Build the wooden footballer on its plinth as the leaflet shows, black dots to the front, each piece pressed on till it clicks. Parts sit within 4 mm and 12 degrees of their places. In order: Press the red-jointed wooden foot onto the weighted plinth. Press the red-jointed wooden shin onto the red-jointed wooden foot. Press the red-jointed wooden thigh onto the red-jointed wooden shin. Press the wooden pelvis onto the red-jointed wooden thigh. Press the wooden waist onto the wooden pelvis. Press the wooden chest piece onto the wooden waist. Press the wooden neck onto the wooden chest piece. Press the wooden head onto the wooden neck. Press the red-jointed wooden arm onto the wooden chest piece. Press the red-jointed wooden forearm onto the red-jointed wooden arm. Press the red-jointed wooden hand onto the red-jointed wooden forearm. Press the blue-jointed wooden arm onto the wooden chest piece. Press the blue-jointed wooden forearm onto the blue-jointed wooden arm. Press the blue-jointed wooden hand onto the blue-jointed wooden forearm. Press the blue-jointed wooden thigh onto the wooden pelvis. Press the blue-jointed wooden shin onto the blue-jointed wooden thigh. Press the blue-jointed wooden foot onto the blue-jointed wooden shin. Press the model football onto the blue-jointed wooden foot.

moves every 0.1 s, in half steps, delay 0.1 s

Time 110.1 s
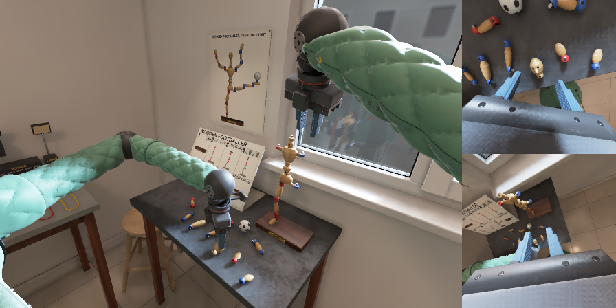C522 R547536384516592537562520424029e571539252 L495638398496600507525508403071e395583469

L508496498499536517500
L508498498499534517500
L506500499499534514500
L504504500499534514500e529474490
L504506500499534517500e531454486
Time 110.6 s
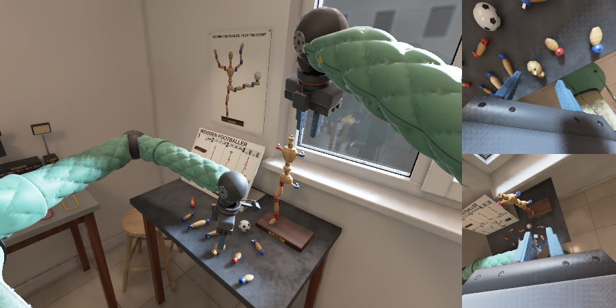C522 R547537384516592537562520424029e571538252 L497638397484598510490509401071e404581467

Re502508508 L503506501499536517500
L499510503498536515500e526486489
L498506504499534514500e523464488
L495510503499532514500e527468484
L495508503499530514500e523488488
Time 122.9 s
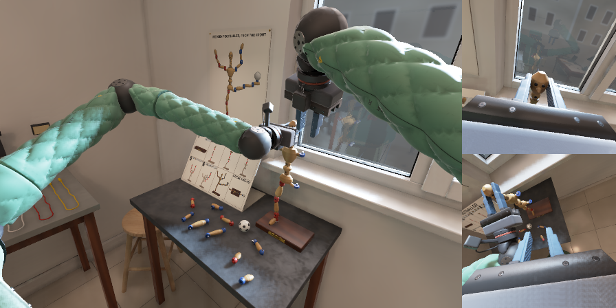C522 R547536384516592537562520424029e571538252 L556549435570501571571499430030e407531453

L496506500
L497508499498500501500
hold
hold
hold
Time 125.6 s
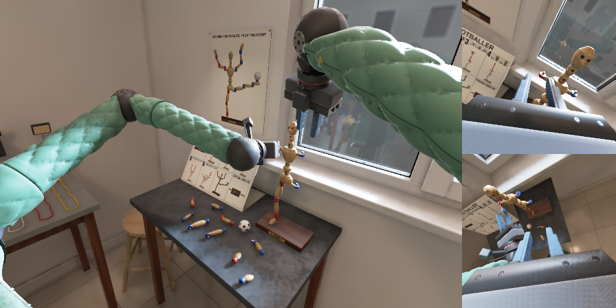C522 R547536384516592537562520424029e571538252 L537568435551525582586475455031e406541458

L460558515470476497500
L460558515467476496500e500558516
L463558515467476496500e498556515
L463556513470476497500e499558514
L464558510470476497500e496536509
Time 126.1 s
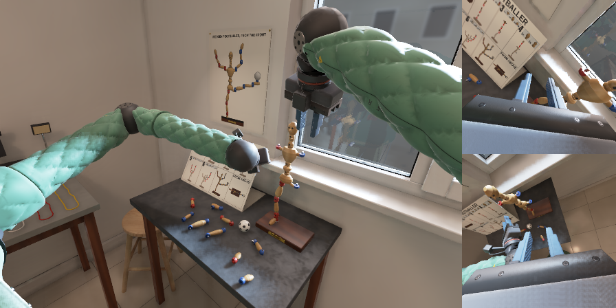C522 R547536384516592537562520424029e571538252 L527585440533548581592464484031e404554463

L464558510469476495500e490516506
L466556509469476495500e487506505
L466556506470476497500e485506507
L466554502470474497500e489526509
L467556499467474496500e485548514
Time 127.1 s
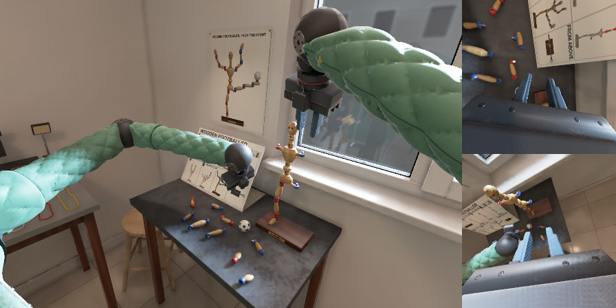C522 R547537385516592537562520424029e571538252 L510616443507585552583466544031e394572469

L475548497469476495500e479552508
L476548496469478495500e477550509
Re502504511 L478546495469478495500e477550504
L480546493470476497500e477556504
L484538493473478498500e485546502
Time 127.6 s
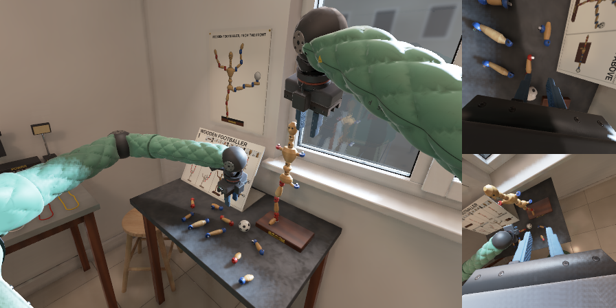C522 R546537384516592537562520424029e571538251 L503632442501597524568482571031e386585472

L488534491477482497500
L491526493482488497500
L496520493487492498500
L497516495493494500500
L496510498497498499500
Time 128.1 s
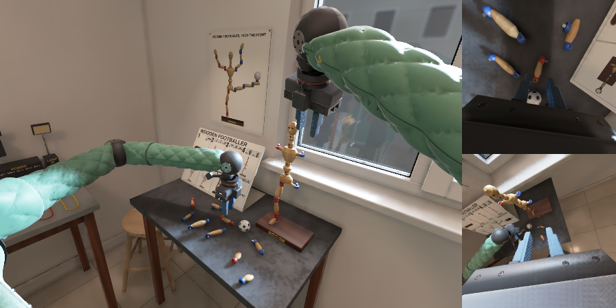C522 R546536384516592537562520424029e571539251 L500642440500600504556496583031e381594472

hold
hold
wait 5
L500498500
hold
hold
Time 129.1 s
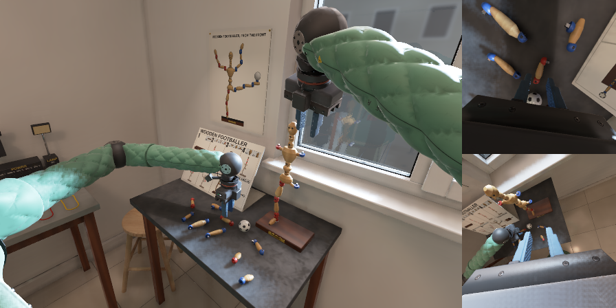C522 R546536384516592537562520424029e571539252 L500644440500600503555497583031e381595472

hold
L497512499499500498500
L497528502498502497500
L495542503
L497544502498502497500
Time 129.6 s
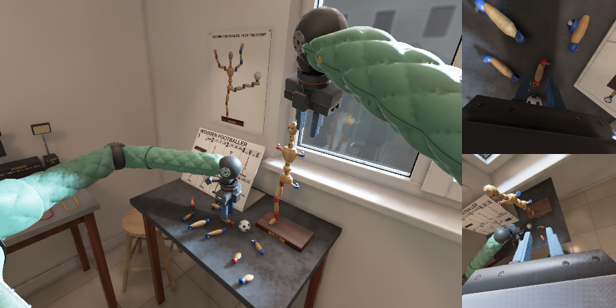C522 R546536384516592537562520424029e571539252 L500648441502600502556497583031e380597472

L497536499e501518497
L497518499e503508498
hold
L497502499
hold
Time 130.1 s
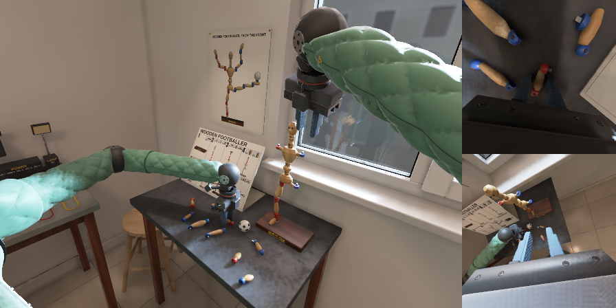C522 R546536384516592537562520424029e571538251 L500655441503600501556497583031e379600472

L497498499500500500469
hold
hold
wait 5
L499494498
L500488500
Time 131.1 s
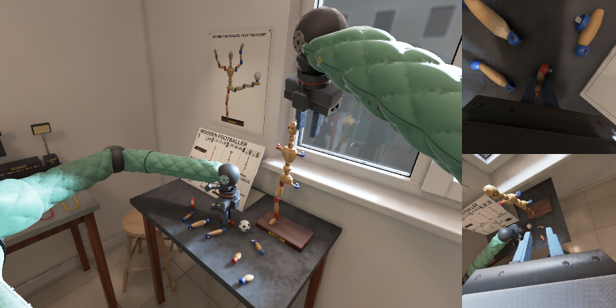C522 R546536385516592537562520424029e571538251 L499655441503600501556497583015e378600472

L499476503502500499500
L500466504504502495500
L508458509509502492500
L514450515516502488500
L521442520522502482500
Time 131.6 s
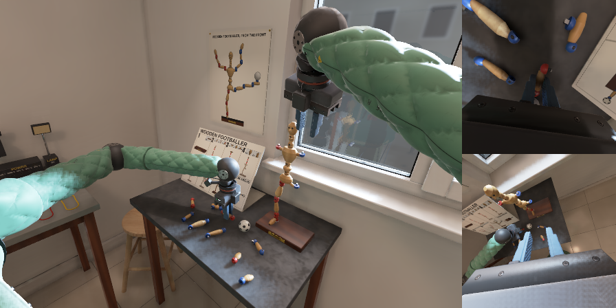C522 R546536385516592537562520424029e571538251 L501648442507600506557491582015e378598473

L527436521527502479500
L531430521529502478500e512470500
L536426521529502475500e513468499
L535424516531502474500e513466499
L532420511531502474500
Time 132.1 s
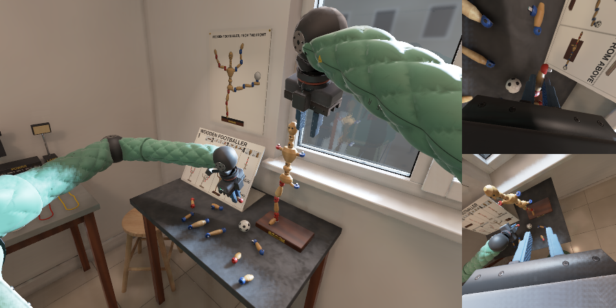C522 R546536384516592537562520424029e571538251 L510630448527591530553460574015e378589473

L531414509531504474500
L530410508530504475500
L530412503532502476500e520494498
Re502500508 L529412499532502476500e530532496
L529410494531504474500e537564492
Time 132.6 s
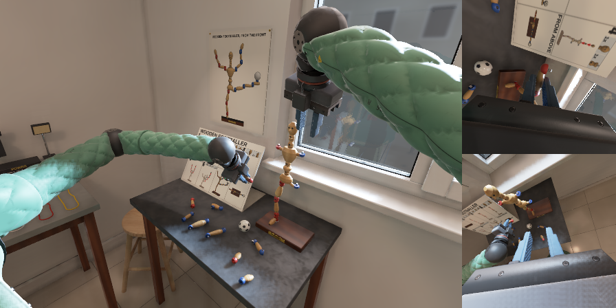C522 R546536384516592537562520424029e571538251 L519606450547570553542429557015e381582473

L528410492530502475500e545576489
L529400490531502474500e552572485
L529400487534502475500e554578481
L529402487532502476500e560574476
L531408486531502474500e557562475
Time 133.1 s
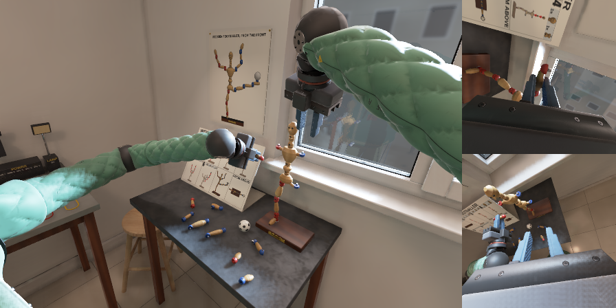C522 R547536385516592537562520424029e571538251 L527580447562541567524409533015e392598470

L538418489531502474500e555558474
L541434494531502477500e543542479
L539456502527502479500e534544479
L531474509522502482500e524550481
L523494512514502489500e514546485
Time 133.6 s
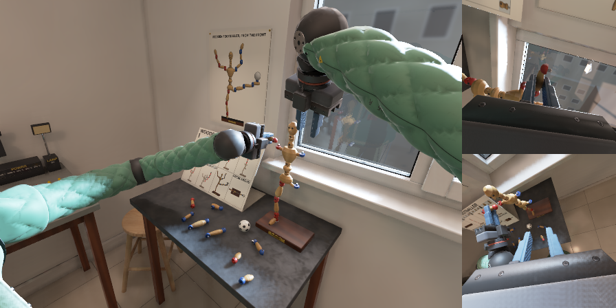C522 R547537384516592537562520424029e571538251 L538563446569509572504400508015e404610464

L513506511508500493500e503524493
L507510508e498518497
L502508503502500499500
hold
hold
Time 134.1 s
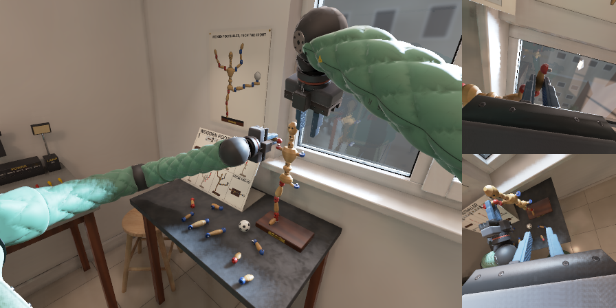C522 R546536384516592537562520424029e571538251 L541564448569502572500400503015e406616462

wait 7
L496496500
hold
hold
hold
L496500500
L494504501
L495506503e500520496
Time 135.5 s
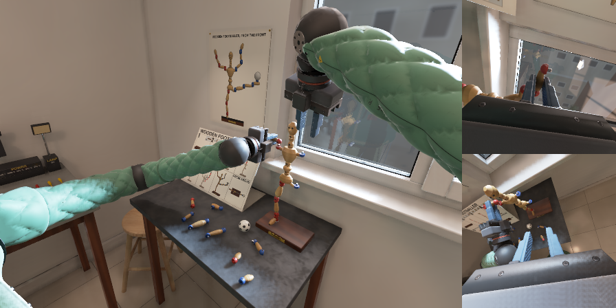C522 R547536384516592537562520424029e571538251 L541565448569502572500400503015e406616462

L497506502e504530491
L497506499e508538486
L497504499e508536486
Le505524492
hold
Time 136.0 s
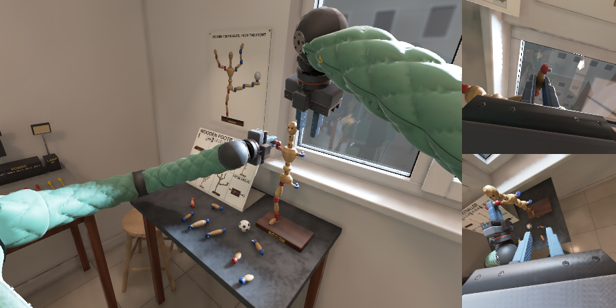C522 R547537384516592537562520424029e571538251 L541567448569502572500400503015e406622460

hold
hold
hold
L497500499
L497502499
L497504499
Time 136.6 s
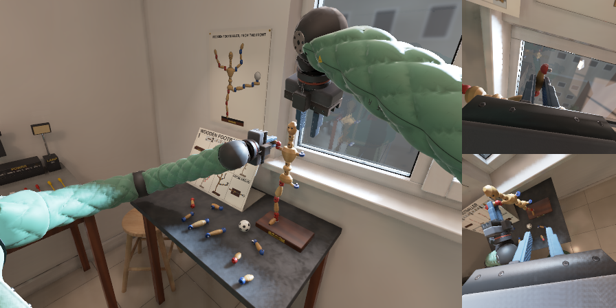C522 R546536384516592537562520424029e571538251 L541567448569502572500400503015e406623460

L497504499
L497506499
hold
L500504500
hold
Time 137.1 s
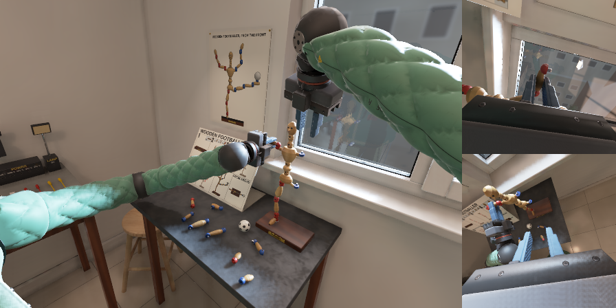C522 R546536384516592537562520425029e571538251 L541568448569501572499400502015e406624459

hold
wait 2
L497502499499502503514
L497500499499502503513
hold
hold
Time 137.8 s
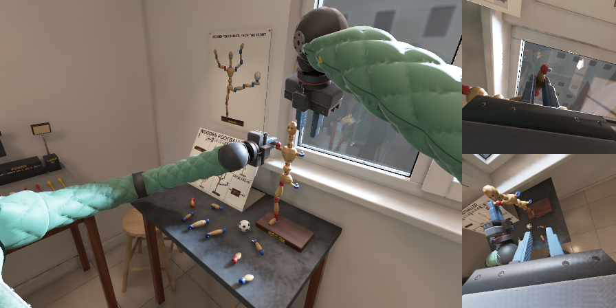C522 R547537384516592537562520424029e571538251 L541568448570501572499400502016e406624460

hold
hold
hold
hold
L493498497
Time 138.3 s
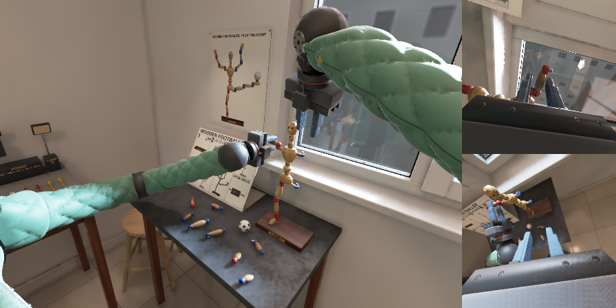C522 R546536384516592537562520424029e571538251 L541568448570502572500400502028e406624460

L488496491
R494500501500498500500 L477492481
R491504505 L466484471499500503500e493494504
R484514512497496499500 L454466467501504509500e488476512
R476522522493492497500 L441446468502506515500e481462519
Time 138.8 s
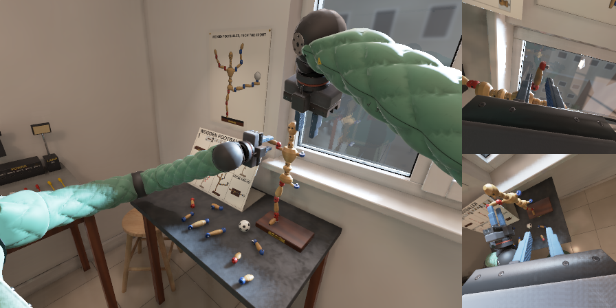C522 R546538385515592537563520425029e571538252 L536566443570503571502400502028e405624460

R461536533491488496500 L429434482502508520500e468454524
R452544540490486495500 L422428498503510521500e455444529
R445556549487484494500 L416432508502512522500e441446530
R440566555485482495500 L412434516503514524500e427448530
R435566560485480495500 L409438527504514523500e418452526
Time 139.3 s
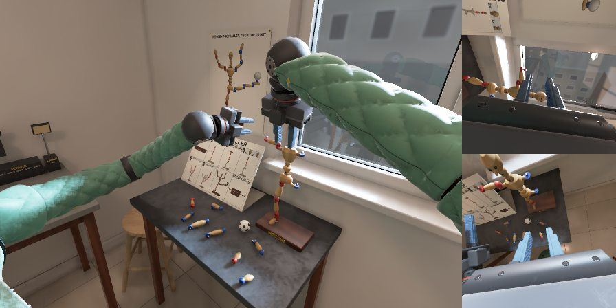C522 R535550396515594529573510432029e571539264 L516549442575515565521402498028e395609467

R434568561485478495500 L407444532503514521500e411460523
R434568561485478495500 L405448536503514521500e408464518
R434568561485478498500 L403448537504514523500e400462516
R436568560485478498500 L403454540503516521500
R439568558486478497500 L405460540502516520500
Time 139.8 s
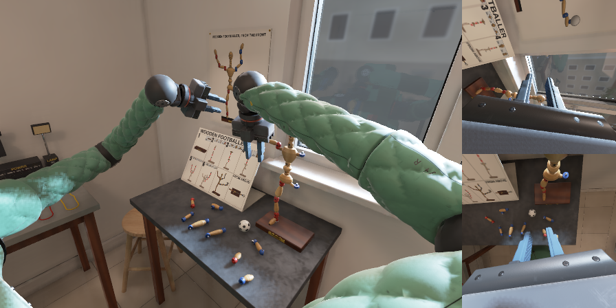C522 R517570413513598518585498448029e567540288 L491535451578528555540409490028e370596474

R440564559487478498500 L407464547505516520500
R442562558486480499500 L409470550505516520500e399488495
R440564559486478499500 L410478552504516519500e396490490
R440568559486478499500 L413488552504516519500e398496486
R442568558486478499500 L420500553503516517500
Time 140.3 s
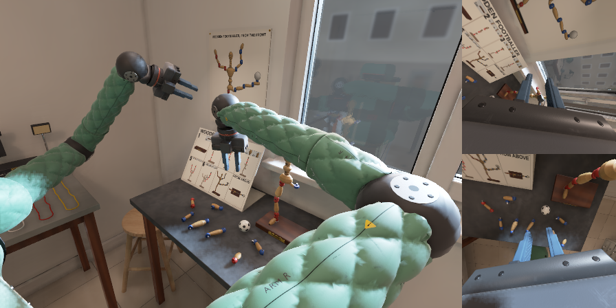C522 R501589431512599507594491467029e560546313 L467529466580540545553418479028e341590474

R442568558487476501500 L429508549504514514500
R439568558488476503500 L446516539503512512500
R441566557487478501500 L463518524503508510500
R440564552487478501500e436536587 L478514513501504506500
R437566550486478504500 L485506507501502502500
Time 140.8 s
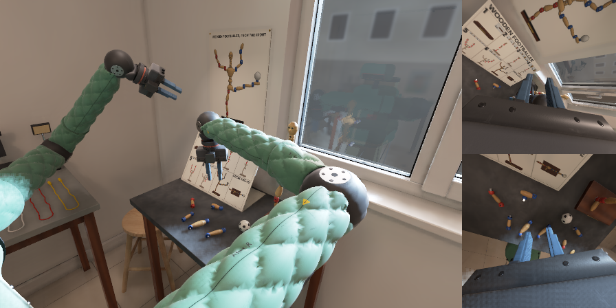C522 R485608447511599495599489490029e547556337 L452533478579548537559425470028e320591470

R438564551486478504500
R439564553489478504500
R440564555489478504500
R445564552487478505500
R450558544489480504500
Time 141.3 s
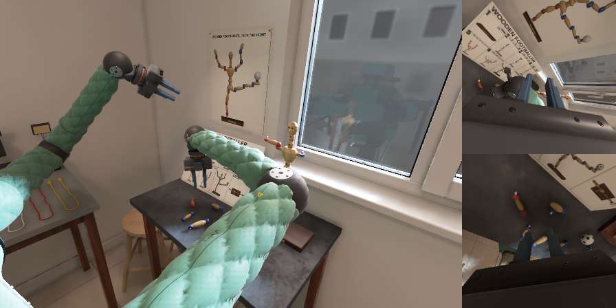C522 R468627463508598483599494512029e529567358 L451534478579548537559425470028e318592469

R460554534490484503500
R469544523495488503500
R479534512497492502500
R487520505498496501500
R494512501
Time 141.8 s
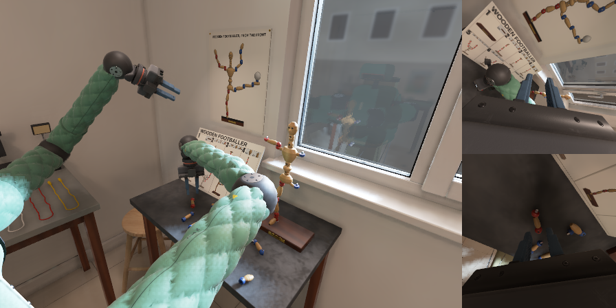C522 R459640471508597477597498524029e516576369 L451533478579548537559425470028e318592469

hold
hold
hold
hold
R501498497500498500500
hold
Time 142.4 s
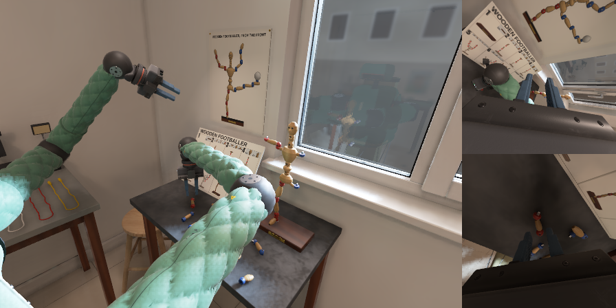C522 R459641471508597477597498525029e515578370 L451533478579548537559425470028e318592469

hold
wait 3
L503496493
hold
hold
hold
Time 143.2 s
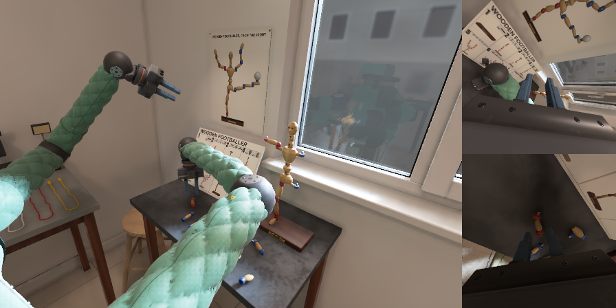C522 R459641471508597477597498525029e515578370 L451534478579548537559425470028e319592469

R499510494
R501526490500502500500
R503538489498502501500
R503540489 L502496496
R501532490
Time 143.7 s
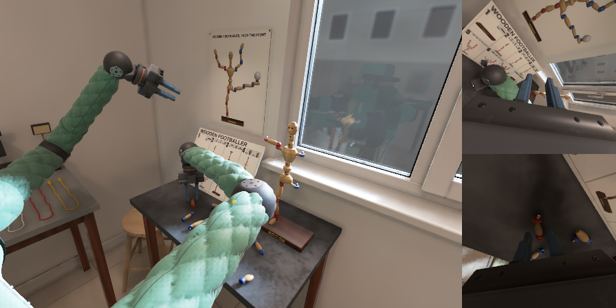C522 R459648470507597476597499524029e515581369 L451533478579548537559425470028e319592469

R500518493499500498500
hold
R501498497
R501496497500500500471
hold
hold
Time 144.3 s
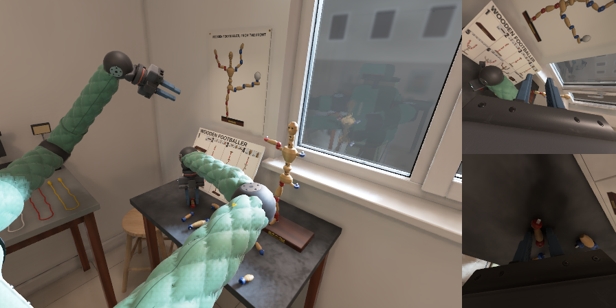C522 R459652469508597475597498524029e515583369 L451533478579548537559425470028e319592469

hold
hold
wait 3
R501492497
R501484497
R503472498503500498500 L500496496
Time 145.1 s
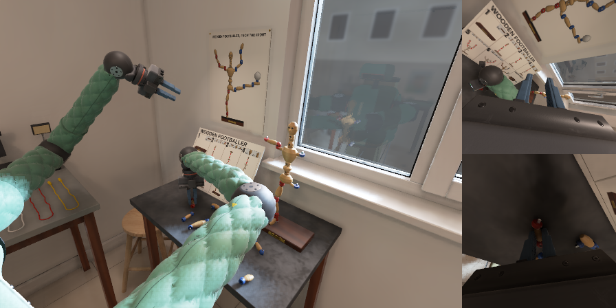C522 R459651469508596475597498524013e515583369 L451533478579548537559425470028e319592469

R508460498507502496500
R519448496512504493500
R530440496519504489500
R541434494526504485500
R550428493531506481500
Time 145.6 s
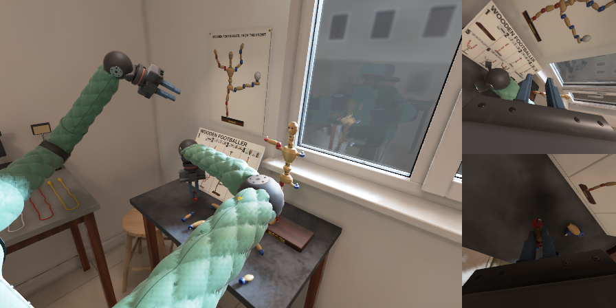C522 R463641469513598484597491522013e520575366 L451533478579548537559425470028e319592469

R554426493533506480500
R560424492533506480500
R562422491533508480500
R562418491532508479500
R561416489532506479500
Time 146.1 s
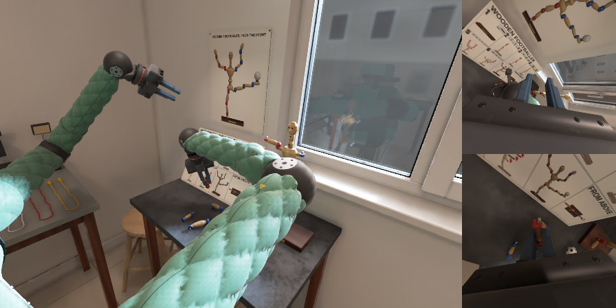C522 R478622467531594511594468510013e532558353 L451533478579548537559425470028e318592469

R561416489533506478500
R560416487533508480500
R562414486533508480500
R563412485532506479500
R564412483533506478500
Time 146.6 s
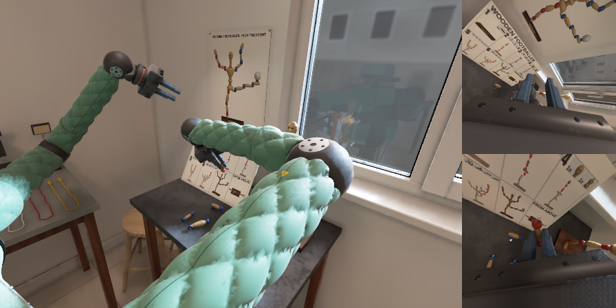C522 R493602464548581533587451493013e540542339 L451533478579548537559425470028e318592469

R563412481533506478500
R560410480533508480500
R561408477533508480500
R559410474532506479500
R563410474533506478500
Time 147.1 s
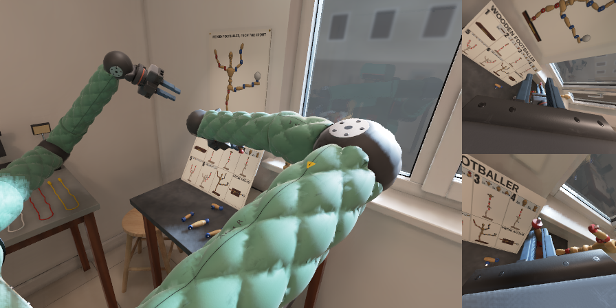C522 R511577459566554552573439469013e546530324 L451533478579548537559425470028e318592469

R562416475533506480500
R560428476529506483500
R555444479525506483500
R541468487518504487500
R528490492512504493500
